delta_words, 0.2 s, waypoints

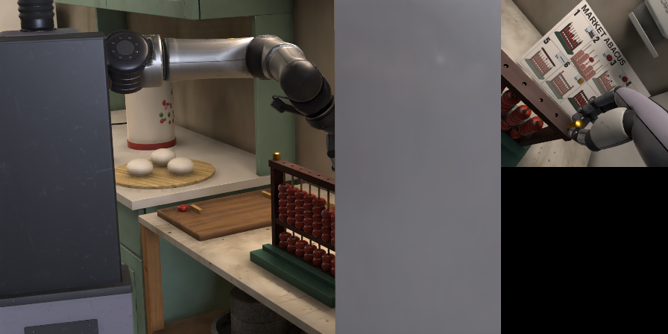R 159 390 1433, 0 100 -1, 88 0 47, 7, tips 12 29 104, 19 48 105, 5 49 105, -8 36 47. Base. Camera 628, -1 25 97, 100 3 0

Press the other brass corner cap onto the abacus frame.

R right 1 down 1 near 1 tipaway 0 close 7t502514495i499494498m500494498r500500500 B500500500
